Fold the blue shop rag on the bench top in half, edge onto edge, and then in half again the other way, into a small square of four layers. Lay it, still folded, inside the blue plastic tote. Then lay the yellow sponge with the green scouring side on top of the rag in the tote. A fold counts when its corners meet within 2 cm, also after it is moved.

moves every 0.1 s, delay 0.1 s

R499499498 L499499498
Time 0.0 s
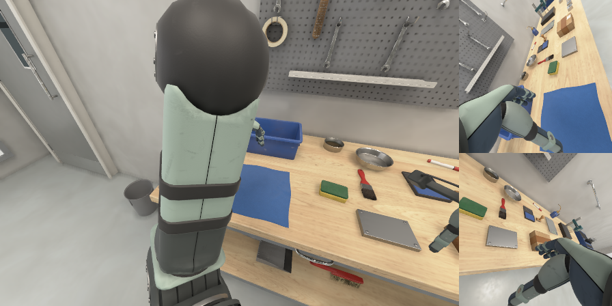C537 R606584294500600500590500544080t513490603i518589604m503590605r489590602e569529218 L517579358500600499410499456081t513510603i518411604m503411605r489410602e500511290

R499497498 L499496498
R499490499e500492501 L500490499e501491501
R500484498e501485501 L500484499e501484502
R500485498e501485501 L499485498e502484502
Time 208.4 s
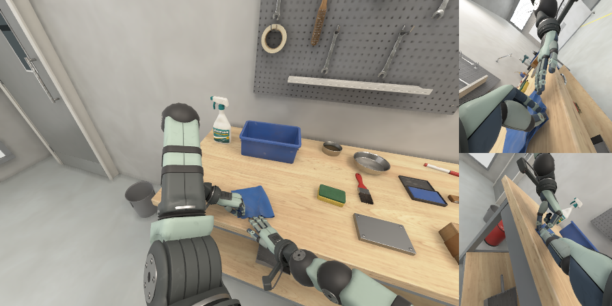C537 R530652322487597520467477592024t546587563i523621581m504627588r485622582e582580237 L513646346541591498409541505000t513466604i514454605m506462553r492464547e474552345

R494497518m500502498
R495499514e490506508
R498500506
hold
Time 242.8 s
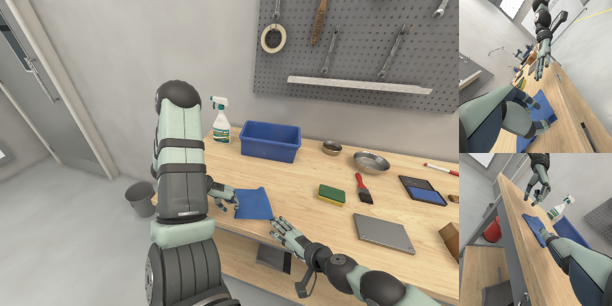C537 R547647317487597519467477592025t546587563i523621581m504628586r485623580e591578227 L504635344527596495404527503014t513479604i513442605m505463563r492466556e477537336

L499499499
L500499498501500500500t500503501i500495501m500500503r500500501
Lt500513502i500485502m499496519r500501511
Lt500524501i502478501m497477537r499494531
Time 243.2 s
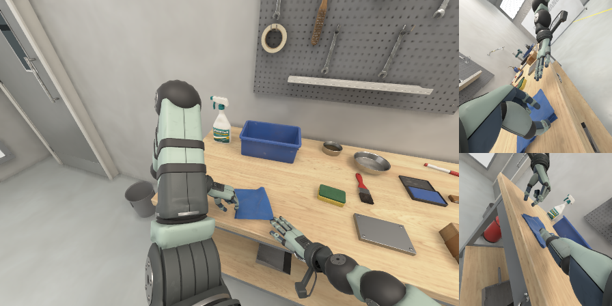C537 R547647317487597519467477592025t546587563i523621581m504628586r485623580e592578227 L504635344527596496404527503016t513480605i513440606m506463564r492467556e477537336

L499499499t500527498i504475498m498456538r498463545
Lt500521497i505482497m498455524r497448537
Lm501470508r499453517
Lm501483501r500471501
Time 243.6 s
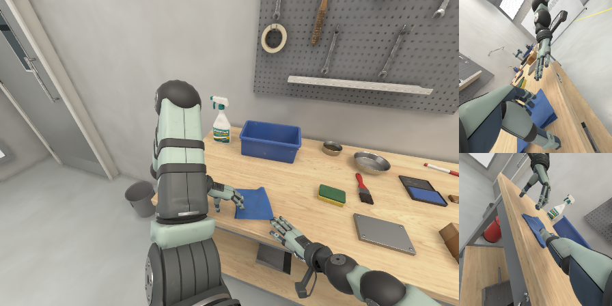C537 R547647317487597519467478592025t546587563i523621581m504628586r485623580e592578226 L504635344527596496404527503077t513508604i517413605m503422605r489430604e477537336

Lr500487498
hold
hold
hold
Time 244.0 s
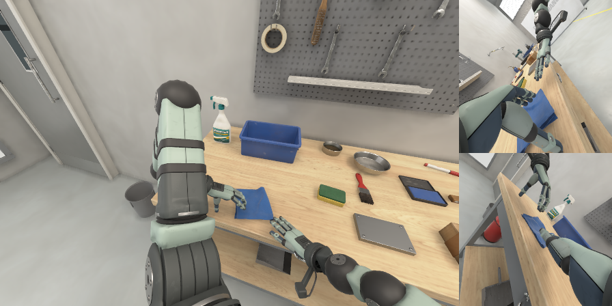C537 R547647317487597519467477592025t546587563i523621581m504628586r485623580e592578227 L504635344527596496404527503081t513511603i518411604m504411606r489410603e477537336

hold
hold
hold
hold
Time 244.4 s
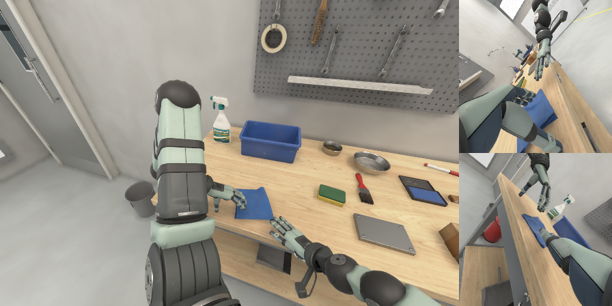C537 R547647317487597519467477592025t546587563i523621581m504628586r485623580e592578227 L504635344527596496404527503081t513511603i518411604m504411606r489410602e477537336

hold
hold
hold
hold
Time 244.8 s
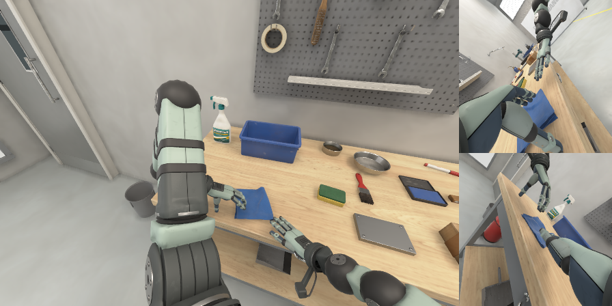C537 R547647317487597519467477592025t546587563i523621581m504628586r485623580e592578227 L504635344527596496404527503081t513511603i518411604m504411606r489410602e477537336

hold
hold
hold
hold
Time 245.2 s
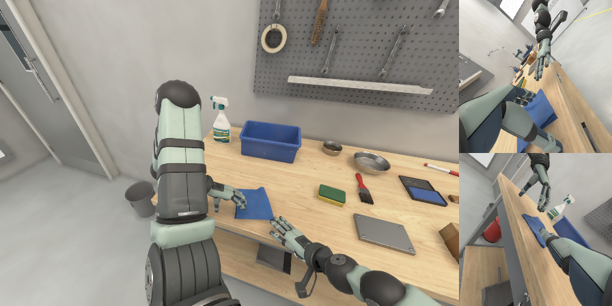C537 R547647317487597519467477592025t546587563i523621581m504628586r485623580e592578227 L504635344527596496404527503081t513511603i518411604m504411606r489410602e477537336

hold
hold
hold
hold
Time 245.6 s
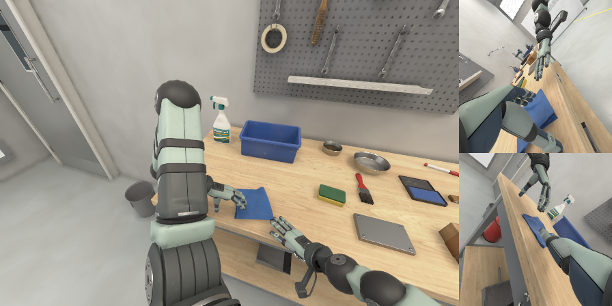C537 R547647317487597519467477592025t546587563i523621581m504628586r485623580e592578227 L504635344527596496404527503081t513511603i518411604m504411606r489410602e477537336

hold
hold
hold
hold
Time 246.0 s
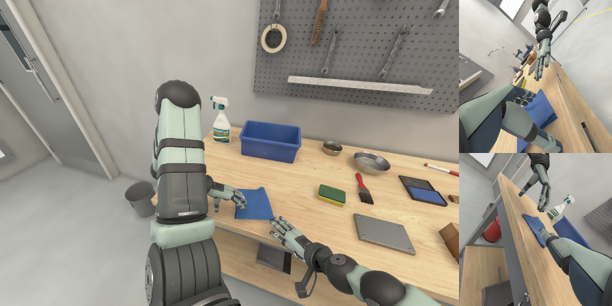C537 R547647317487597519467477592025t546587563i523621581m504628586r485623580e592578227 L504635344527596496404527503081t513511603i518411604m504411606r489410602e477537336

hold
hold
hold
L508498509500492504500t500495501i500502500r500501500
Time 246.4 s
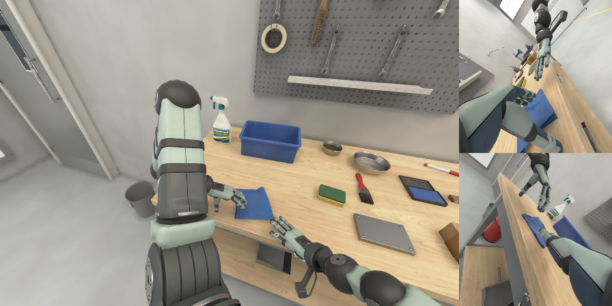C537 R547647317487597519467477592025t546587563i523621581m504628586r485623580e592578227 L504635344527596496404527503081t513511603i518411604m504411606r489410602e477537336

L517496519500484509500t500491501i500506501m500504499r500504500e527488492
L520495520500480510500t500489501i500509501m500507499r500507500e540487489
L519495518499478510500t500488501i500510501m500510500r500510500e540488486
L515496515498475510500t500489500i500511500m500510500r500511500
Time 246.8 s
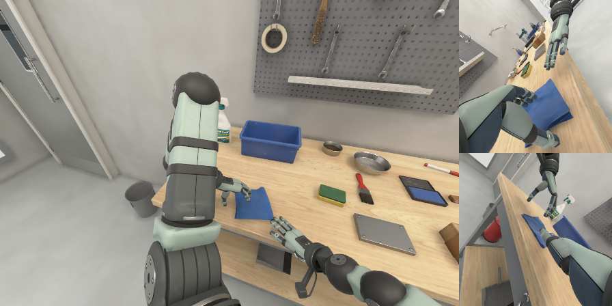C537 R548647317487597519467478592025t546587563i523621581m504628586r485623580e592578226 L510634352515599500403515480072t513501604i518418605m504416605r489415603e487533333

L512496513497473509500t500495500i500511500m500511500r500511500
L510495511497471507500t500496500i500504500m500511500r500510500
L508496509498470505500t500496500i500503500m500505500r500504500
L506496506499468502500t500498500m500499500r500504500
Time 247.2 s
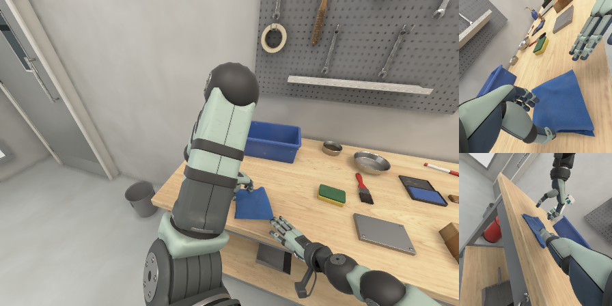C537 R547647317487597519467478592025t546587563i523621581m504628586r485623580e591578227 L515633358503600499419501442052t513493605i518429606m504429605r489428603e504527324

L504496503500467500500t500494500i500503500m500499500
L502497501500466499500t500499500i500501500m500502500r500501500
L500497499500465499500t500499500m500501500r500501500
L500497499501464500500t500495500i500504500m500503500
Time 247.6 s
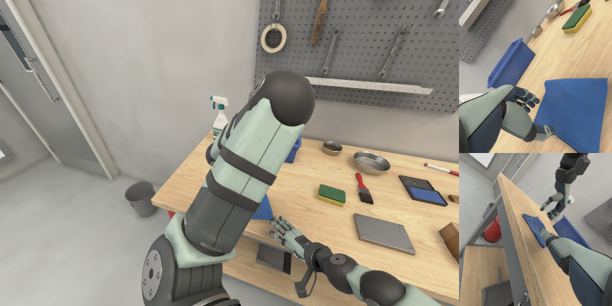C537 R547647317487597519467478592025t546587563i523621581m504628586r485623580e591578227 L517632360502600499457500410047t513489605i518431606m504429605r489430603e521527311

L501498498501463500500t500501500i500501500e547523452
L501499498500463499500t500496500i500502500e530517459
L500499499500463499500t500503500i500499500e514508471
L498500500500464499500t500502500e503500484
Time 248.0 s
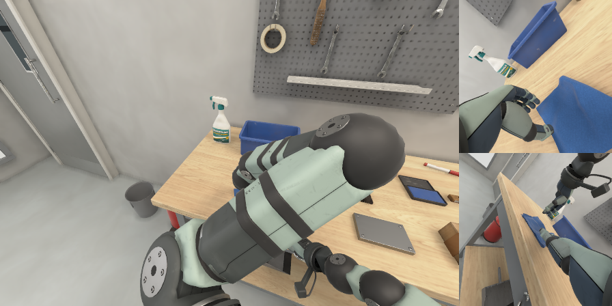C537 R547647317487597519467477592025t546587563i523621581m504628586r485623580e591578227 L516632360501600500511500401043t513488605i518432606m504431605r489431603e539535293

L498500500500464500500e497495496
L500501500500464500500e493493507
L501501499500465500500e494496512
L500502499500467500500
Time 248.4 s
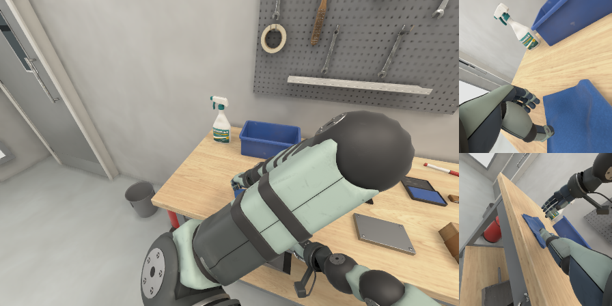C537 R547647317487597519467477592025t546587563i523621581m504628586r485623580e591578227 L517632361501600500561500420046t513490605i518432606m504431605r489431603e538533290

L499503498500468500500
L499503498500471500500
L499503499500473500500
L499503499500474500500
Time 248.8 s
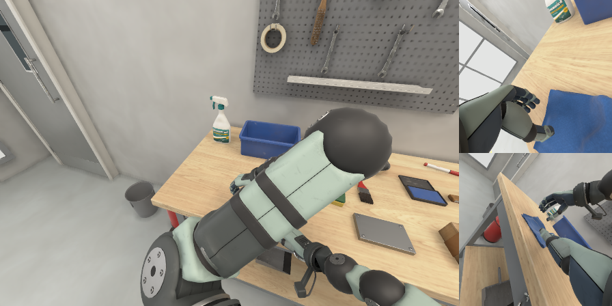C537 R547647317487597519467477592025t546587563i523621581m504628586r485623580e591578227 L517634360500600501588500452046t513490605i518432606m504431605r489431603e538534296

L499503499500476499500
L499504498500480499500
L499504498499483500500
L499502499499490500500
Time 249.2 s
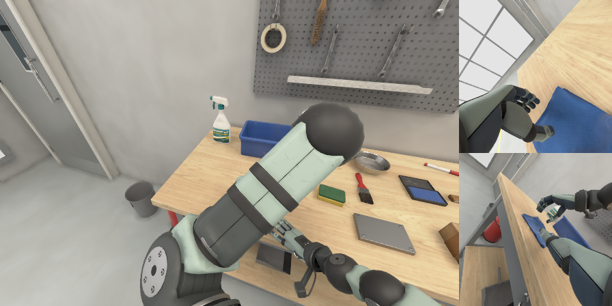C537 R547647317487597519467477592025t546587563i523621581m504628586r485623580e591578227 L517636360500600500599500489046t513490605i518432606m504431605r489431603e536536304

L499500499500497500500
hold
hold
L504488507500507500500t500502500i500498500m500499500r500498500
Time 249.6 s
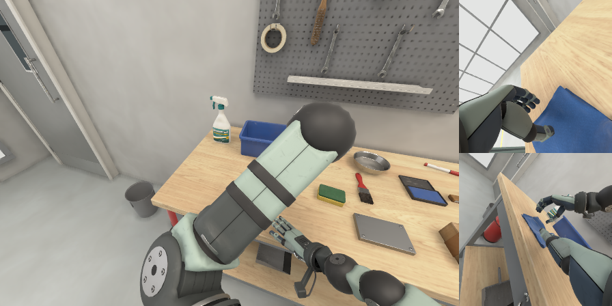C537 R547647317487597519467477592025t546587563i523621581m504628586r485623580e591578227 L516636360500600500600500495046t513490605i518432606m504431605r489431603e535537306

L508478516500513500500m500498500
L511474521501517501500
L513476523501520501500
L515478527501523501500
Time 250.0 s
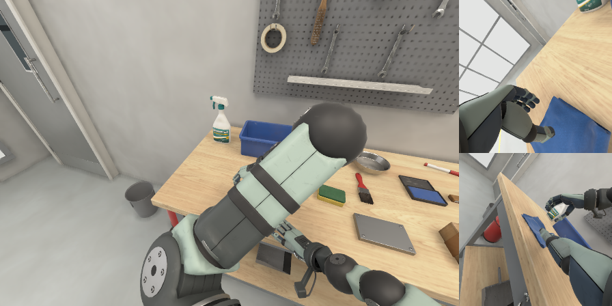C537 R547647317487597519467477592025t546587563i523621581m504628586r485623580e591578227 L520628368499600500597501475049t512491605i518430606m504430605r489429603e536536303

L515480530501524501500
L516481532501526501500
L517481533501527501500
L517483534501528501500
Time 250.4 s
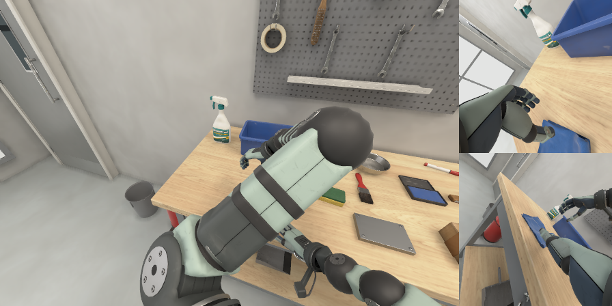C537 R547647317487597519467477592025t546587563i523621581m504628586r485623580e591578227 L527619382498600501580502440049t512491605i518430606m504429605r489429603e538536301

L518484534501529501500
L519485535501529501500
L518487535502528501500
L517489534502528500500e493507522
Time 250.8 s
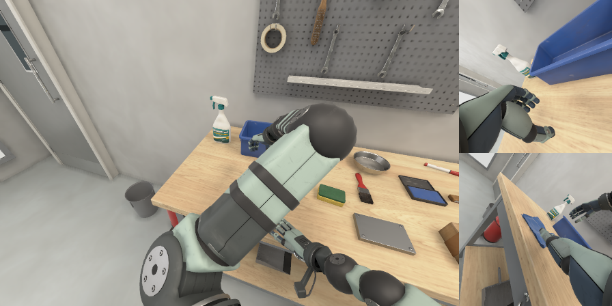C537 R547647317487597519467477592025t546587563i523621581m504628586r485623580e591578227 L536613399498600503547504412049t512491605i518430606m504429605r489429603e536537306

L517489533501528500500
L516490532501526500500
L514492530502525500500
L514494527502523500500
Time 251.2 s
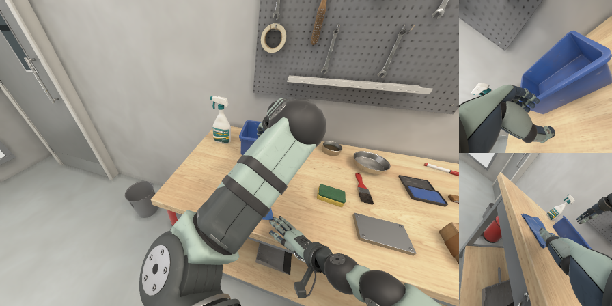C537 R547647317487597519467477592025t546587563i523621581m504628586r485623580e591578227 L543609414499600505508505400049t512491605i518430606m504429605r489429603e531540317

L513495525501521500500
L512496521501518499500
L509497517501515499500
L505497509
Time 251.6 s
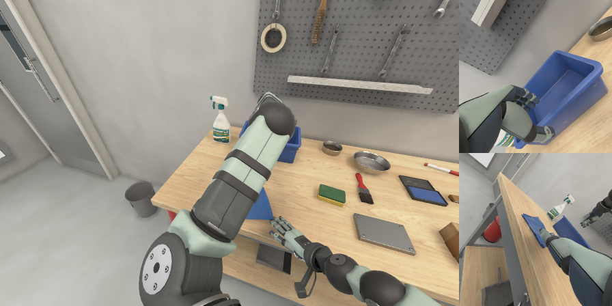C537 R547647316487597519467477592025t546587563i523621581m504628586r485623580e591578226 L549607425501600507478507403049t512491605i518430606m504429605r489429603e523545328

L500498501501502500500
L500498497
hold
L499500498t500498500i500501500m500502500r500502500
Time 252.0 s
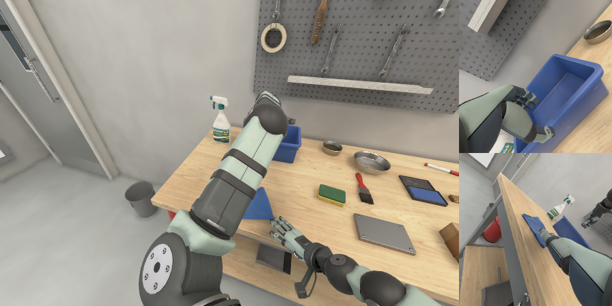C537 R547647316487597519467477592025t546587563i523621581m504628586r485623580e591578226 L550607427501600507473507404049t512491605i518430606m504429605r489429603e521547332

L498508500499500500500t500495500i500505500m500505500r500505500
L498516502
L499519501499500500500t500495500i500505500m500505500r500505500
L499518500t500496500i500505500m500505500r500505500
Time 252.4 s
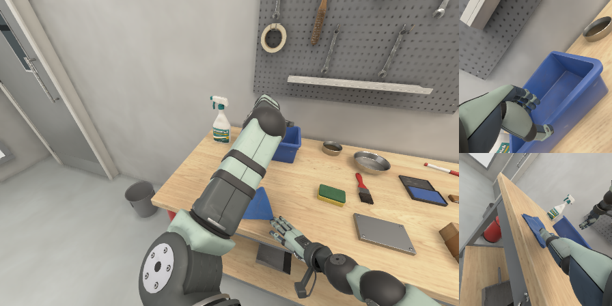C537 R547647317487597519467478592025t546587563i523621581m504628586r485623580e591578226 L550612427501600506473506404041t513487605i518434606m504434605r489433603e521549333

L498514499t500499500i500501500m500502500
L499511498t500496499i500504499m500501499
L499510498t500499500i500501500m500501500
L499510498t500499500i500502500
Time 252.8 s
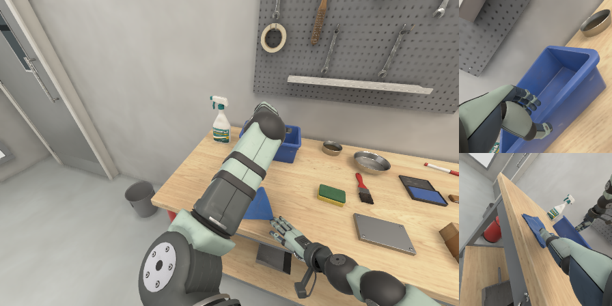C537 R547647316487597519467477592025t546587563i523621581m504628586r485623580e591578226 L549618428501600506473506404034t513484604i518438605m504437605r489437603e522553335

L499506498t500494499i500504500m500502500
Lt500499500i499500500m500501500
Li500499500
Lt500501500i500502500m500501500r500503500
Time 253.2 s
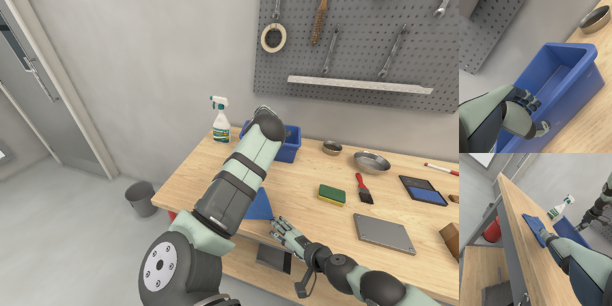C537 R547647316487597519467477592025t546587563i523621581m504628586r485623580e591578226 L549621428501600506473506404029t513481604i518440605m504438605r489438603e522554335

Lt500496500i500505500m500505500r500506500
Lt500496500
Li500505500m500505500r500506500
Lt500497500i500505500m500505500r500506500
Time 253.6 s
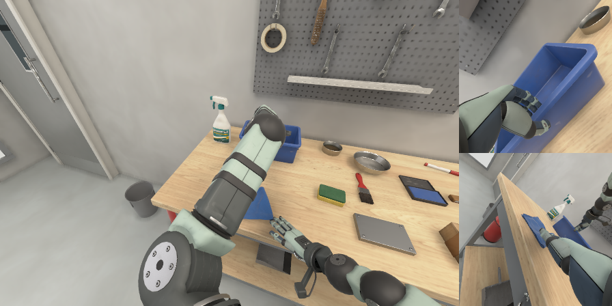C537 R547647316487597519467477592025t546587563i523621581m504628586r485623580e591578226 L549621428501600506473506404023t513479604i517444605m504442605r489443603e522554335

Lt500497500i500505500m500504500r500506500
Lt500496500i500505500m500505500r500506499
Lt500496500i500506500m500505500r500506499
Lt500496500i500501500m500505500r500501499
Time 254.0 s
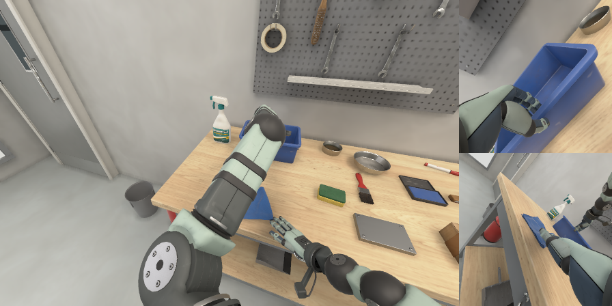C537 R547647316487597519467477592025t546587563i523621581m504628586r485623580e591578226 L549621428501600506473506404015t513476604i518449606m504448605r489449603e522554335

Lt500496500m500505500
Lt500498500i500503499m499500500r500501500
Lt500493498i500507498m500501499r500501500
Lt501488496i500510497m500503498
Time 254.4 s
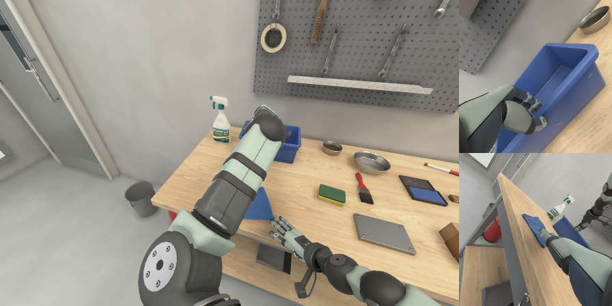C537 R547647316487597519467477592025t546587563i523621581m504628586r485623580e591578226 L549621428501600506473506404011t513474605i518450606m503450606r489450602e522554335

Lt501487495m500504498r501502499
Lt501486495i499509497m500505498
L499498494
L497498489t501487496
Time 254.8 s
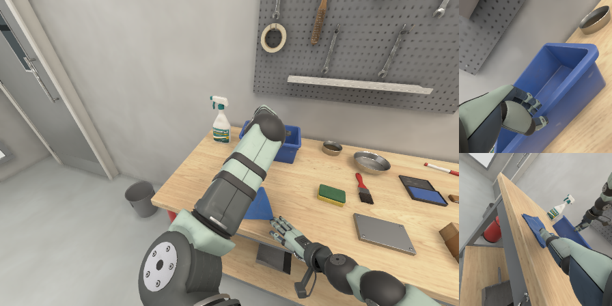C537 R547647316487597519467477592025t546587563i523621581m504628586r485623580e591578226 L549621428501600506473506404009t513472604i518452605m503451605r490450602e522554335

L495498484i499510497
L494497480
L494498478
L494498478
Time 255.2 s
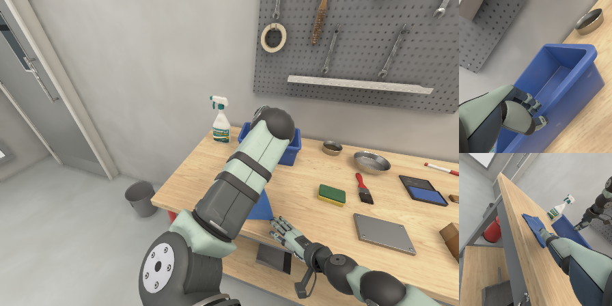C537 R547647316487597519467478592025t546587563i523621581m504628586r485623580e591578226 L547621421502600506473506404009t513472604i517452606m503451605r490450602e525549330

L494498479e508492487
L494498480e508494488
L495499483
L496500487
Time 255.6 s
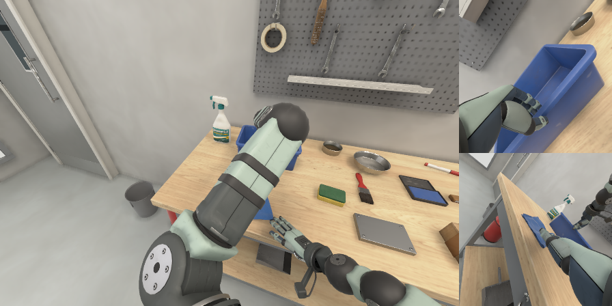C537 R547647316487597519467478592025t546587563i523621581m504628586r485623580e591578226 L545621413502600506473506404009t513472604i517452606m503451605r490451602e528544324

hold
L498499496
hold
hold
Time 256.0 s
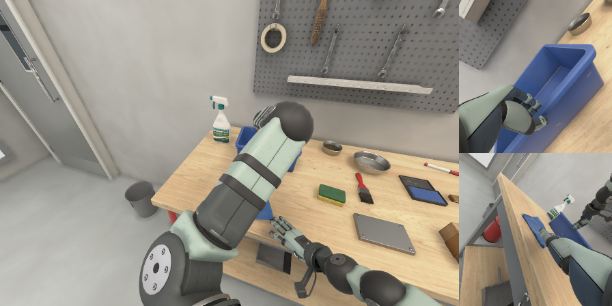C537 R547647317487597519467477592025t546587563i523621581m504628586r485623580e591578226 L545621411502600506473506404009t513472604i517452606m503451605r490451602e529542322

Lt501490497i500508497m500503499r500501500
Lt500497499i500503499m500501499r500501500
Lt500501500i500499500m500499500r500499500
hold
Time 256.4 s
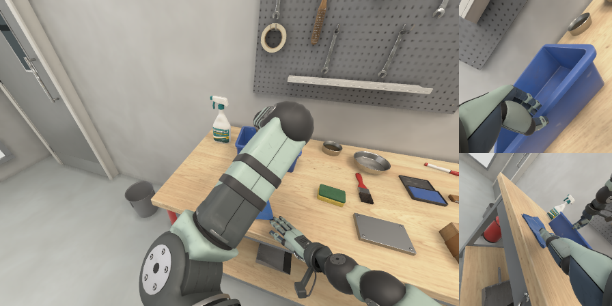C537 R547647317487597519467477592025t546587563i523621581m504628586r485623580e591578226 L545621411502600506473506404010t513473604i517451606m503451605r490451602e529542322

Li500499500m500499500r500498500
Lt500501500i500499500m500499500r500498500
Lt500503500i500497500m500497500r500496500
Lt500507500i500491499m500493500r500493500
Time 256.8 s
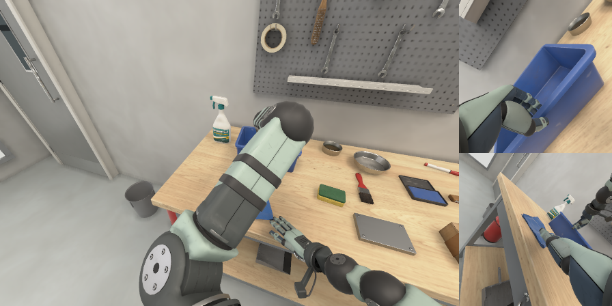C537 R547647317487597519467477592025t546587563i523621581m504628586r485623580e591578227 L545621411501600506473506404012t513474604i517450606m503450605r490449602e529542322

Lt500510500i500488499m500490500r500490500
Lt500507500i500491499
Lm500495500
Li500499500
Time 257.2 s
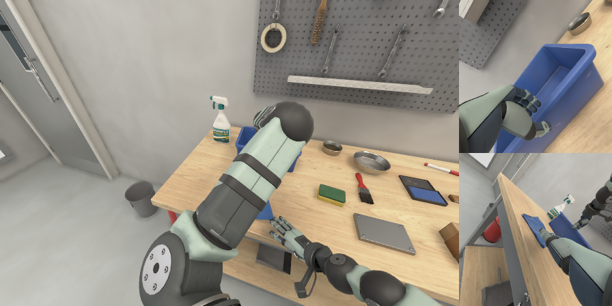C537 R547647317487597519467477592025t546587563i523621581m504628586r485623580e591578226 L545621411501600506473506404031t513483604i517439605m503440605r490439602e529542322

L500498499i500499500m500498500r500499500
L500492499r500499500
L499486498t500501500i500498500m500498500r500498500
L499481497500500500500t500502500i500498500m500497500r500497500
